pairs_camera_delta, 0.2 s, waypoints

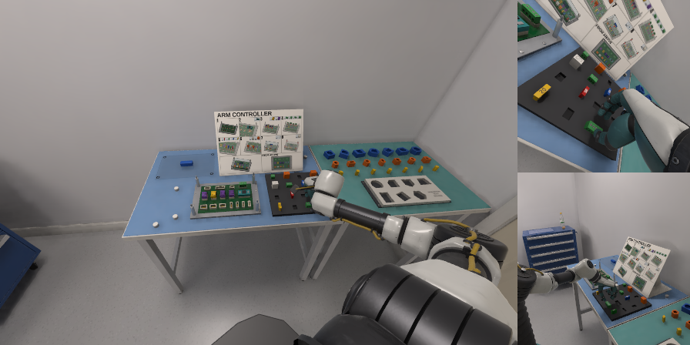R 210 104 822, 11 72 69, -10 -68 73, 26, tips 15 26 124, 23 67 125, 6 67 125, -10 40 66, -21 39 60. Base. Head -36 40. Camera 687, 3 -74 -68

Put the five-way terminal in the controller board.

position x=+8 y=+4 z=+2 rotation rx=-0.1 ry=+0.1 rz=+0.0 grip=+1 thumb thumb_x=+0 thumb_y=+0 thumb_z=+0 middle middle_x=+0 middle_y=+0 middle_z=+0 ring ring_x=+0 ring_y=+0 ring_z=-1 little little_x=+0 little_y=+0 little_z=+0 | base forward=+0 left=+0 turn_left=+0.0
